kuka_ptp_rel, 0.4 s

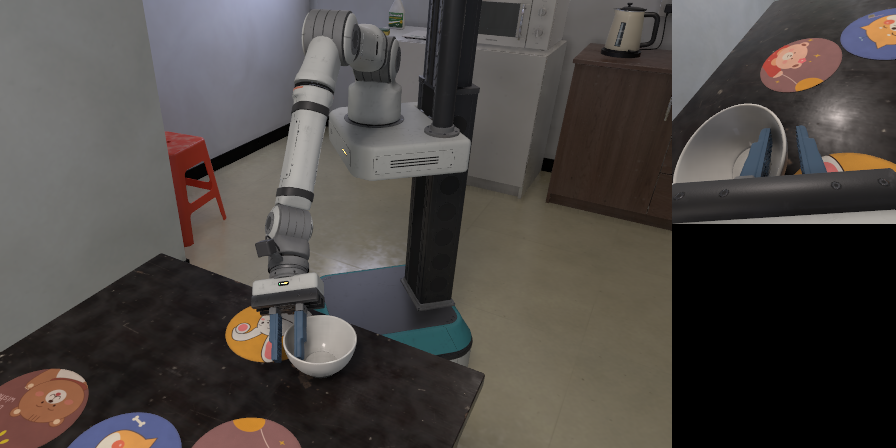R joints -60 68 76 140 27 42, 413 732 782, 16 84 -52, 92 -32 -24, 26. Torso joints 491. Camera 478 1350 1358, -19 -85 -49, -97 22 0

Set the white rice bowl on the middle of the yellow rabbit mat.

PTP_REL {A1 0.01, A2 -0.02, A3 -0.06, A4 -0.15, A5 -0.08, A6 0.17}
GRIP(0.2)
